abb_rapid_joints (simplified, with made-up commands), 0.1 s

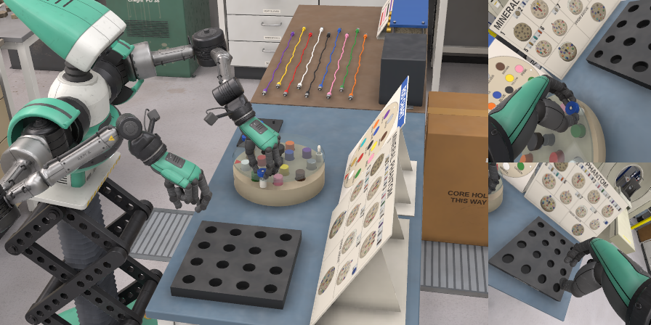R joints 103 92 -70 126 84 -80 33, 433 -342 182, 0 0 -100, 100 1 0, 31, tips 15 24 124, 23 70 125, 6 70 125, -10 40 66, -22 39 59. L joints 106 23 -92 96 68 -68 55, 540 -50 94, 0 1 -100, -92 40 0, 20, tips 15 -29 124, 24 -64 126, 6 -64 125, -10 -40 58, -22 -41 53. Torso joints 231. Base. Camera 849 -1539 1039, -20 83 -52, 98 20 -5
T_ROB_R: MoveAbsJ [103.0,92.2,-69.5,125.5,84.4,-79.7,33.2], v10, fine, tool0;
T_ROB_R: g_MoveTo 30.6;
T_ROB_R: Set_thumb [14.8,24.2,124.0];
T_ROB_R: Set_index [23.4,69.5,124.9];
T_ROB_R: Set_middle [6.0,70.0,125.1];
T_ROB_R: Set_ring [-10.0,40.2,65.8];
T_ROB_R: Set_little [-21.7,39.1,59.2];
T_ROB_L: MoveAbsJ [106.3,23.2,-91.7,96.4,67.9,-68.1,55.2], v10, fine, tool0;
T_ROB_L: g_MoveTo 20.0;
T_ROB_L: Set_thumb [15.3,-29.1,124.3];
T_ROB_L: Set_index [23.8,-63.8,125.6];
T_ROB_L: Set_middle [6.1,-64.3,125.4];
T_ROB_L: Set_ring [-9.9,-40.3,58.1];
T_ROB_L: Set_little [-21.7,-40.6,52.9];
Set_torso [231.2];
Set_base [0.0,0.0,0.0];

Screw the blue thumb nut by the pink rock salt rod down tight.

T_ROB_R: MoveAbsJ [102.9,92.3,-69.5,125.6,84.4,-79.7,33.2], v10, fine, tool0;
T_ROB_R: g_MoveTo 30.2;
T_ROB_R: Set_thumb [15.1,24.5,124.1];
T_ROB_R: Set_index [23.4,69.4,125.0];
T_ROB_R: Set_middle [6.0,69.8,125.1];
T_ROB_R: Set_ring [-10.0,40.3,65.8];
T_ROB_R: Set_little [-21.5,39.1,59.1];
T_ROB_L: MoveAbsJ [101.6,26.4,-86.7,91.9,83.0,-59.4,17.7], v200, fine, tool0;
T_ROB_L: g_MoveTo 4.5;
T_ROB_L: Set_thumb [15.8,-43.3,120.3];
T_ROB_L: Set_index [22.3,-55.5,123.3];
T_ROB_L: Set_middle [6.1,-58.1,123.1];
T_ROB_L: Set_ring [-9.9,-41.3,56.1];
T_ROB_L: Set_little [-21.7,-41.7,50.9];
Set_base [0.0,0.1,0.0];
